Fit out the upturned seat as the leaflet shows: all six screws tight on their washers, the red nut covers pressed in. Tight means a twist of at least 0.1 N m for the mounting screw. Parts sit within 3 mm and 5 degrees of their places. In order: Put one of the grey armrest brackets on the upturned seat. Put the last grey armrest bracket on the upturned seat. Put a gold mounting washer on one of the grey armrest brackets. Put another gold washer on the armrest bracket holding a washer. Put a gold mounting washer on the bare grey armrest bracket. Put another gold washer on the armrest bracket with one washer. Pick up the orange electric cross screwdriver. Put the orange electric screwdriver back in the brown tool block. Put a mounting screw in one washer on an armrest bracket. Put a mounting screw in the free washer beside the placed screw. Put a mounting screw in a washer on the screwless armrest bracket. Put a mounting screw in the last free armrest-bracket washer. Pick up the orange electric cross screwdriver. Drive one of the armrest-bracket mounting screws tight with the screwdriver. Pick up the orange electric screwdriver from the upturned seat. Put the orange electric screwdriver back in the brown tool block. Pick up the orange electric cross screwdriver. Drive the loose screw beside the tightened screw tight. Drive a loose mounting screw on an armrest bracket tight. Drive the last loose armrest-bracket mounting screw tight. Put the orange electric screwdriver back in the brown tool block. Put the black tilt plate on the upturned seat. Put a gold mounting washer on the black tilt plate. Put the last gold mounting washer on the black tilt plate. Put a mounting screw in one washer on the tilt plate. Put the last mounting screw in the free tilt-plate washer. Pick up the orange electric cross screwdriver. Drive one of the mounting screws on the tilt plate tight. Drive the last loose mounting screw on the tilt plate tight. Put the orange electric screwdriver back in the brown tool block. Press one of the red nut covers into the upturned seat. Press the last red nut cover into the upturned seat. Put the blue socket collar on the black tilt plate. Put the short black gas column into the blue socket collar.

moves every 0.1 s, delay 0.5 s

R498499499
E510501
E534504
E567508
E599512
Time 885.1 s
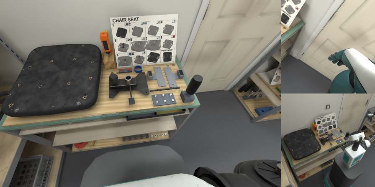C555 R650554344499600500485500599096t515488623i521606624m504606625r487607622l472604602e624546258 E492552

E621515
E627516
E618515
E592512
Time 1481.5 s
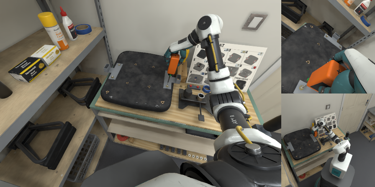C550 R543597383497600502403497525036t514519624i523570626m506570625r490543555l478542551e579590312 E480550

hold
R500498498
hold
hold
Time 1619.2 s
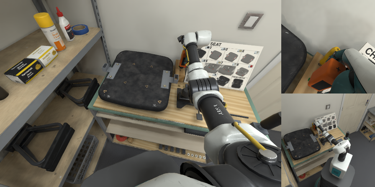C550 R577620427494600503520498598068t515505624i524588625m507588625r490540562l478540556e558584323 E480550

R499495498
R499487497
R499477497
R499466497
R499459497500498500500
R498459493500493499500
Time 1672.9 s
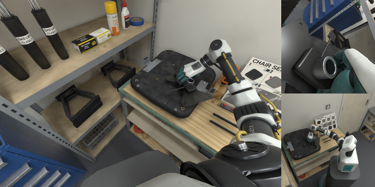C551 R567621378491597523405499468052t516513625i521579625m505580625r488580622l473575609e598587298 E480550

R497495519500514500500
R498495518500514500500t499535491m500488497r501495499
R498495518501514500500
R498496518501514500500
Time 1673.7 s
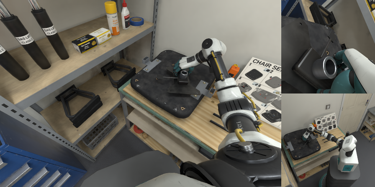C551 R566622395501597525400499508052t516513624i521579625m504580625r488580622l473575609e588591305 E480550

R500500514500514500500
R500501514500514500500
R500502513501514500500
R501503511501514499500
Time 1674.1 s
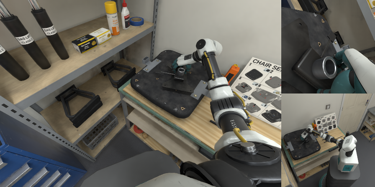C551 R566623403506597524404499527052t515513624i521579625m504580625r488580622l473575609e582592308 E480550

R501502510501513499500
R500501508501511500500
R500499506501508500500
R500498503501505500500
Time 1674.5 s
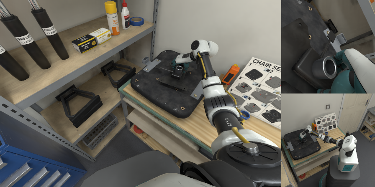C551 R567626409510597522411499546052t515513624i521579625m504580625r488580622l473575609e577593311 E480550

R500496501501503500500
R499495499
hold
hold
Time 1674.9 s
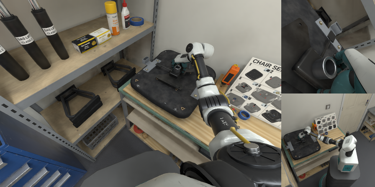C551 R568629414514597520420499561052t515513624i521579625m504580625r488580622l473575609e572594312 E480550

hold
hold
R499493497
hold
hold
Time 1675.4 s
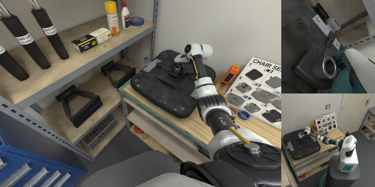C551 R568630415515597520423499564052t515513624i521579625m504580625r488580622l473575609e571595313 E480550

hold
R499495497500500499500
R498497498
R497499499
R497499500500499500500
R498498499
R498497499
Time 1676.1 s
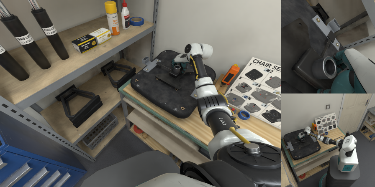C551 R568630415515597520423499564052t515513624i521579625m504580625r488580622l473575609e571595313 E480550

R498497498500500499500
R498496498
hold
hold
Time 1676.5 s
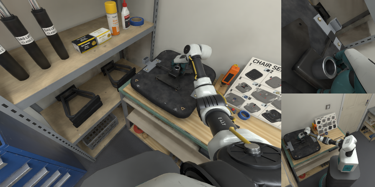C551 R567632415516597519422500563052t515513624i521579625m504580625r488580622l473575609e570595313 E480550

hold
R499494498
R499494498501499500500
R499495499501499501500
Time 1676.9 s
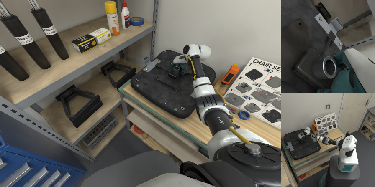C551 R567633416516597519422501563052t515513624i521579625m504580625r488580622l473575609e569595314 E480550

hold
R499495498
R498496498
hold
R498496498
R499496498
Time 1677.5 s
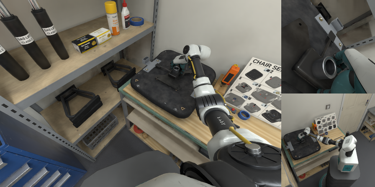C551 R567633416516597520422500562052t515513624i521579625m504580625r488580622l473575609e569594314 E480550

R499497498
R500497498t500535491r499495499
R500497498
R500497498
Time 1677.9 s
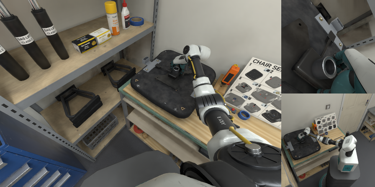C551 R567634416515597520422500562052t515513624i521579625m504580625r488580622l473575609e569594314 E480550

R499494498
hold
hold
hold
